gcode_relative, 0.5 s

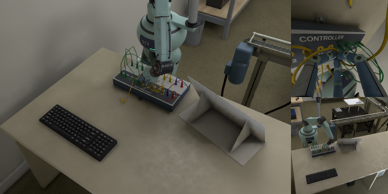R 376 151 106, -20 -61 -76, -23 -73 65, 7, tips 0 -18 147, 7 -3 141, -8 -3 141. Base. Camera 1334 813 1147, -58 -39 -71, -56 83 0

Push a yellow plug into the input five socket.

G91 G1 X-0.6 Y1.5 Z-7.4 A0.0 B0.0 C0.0 S8.1
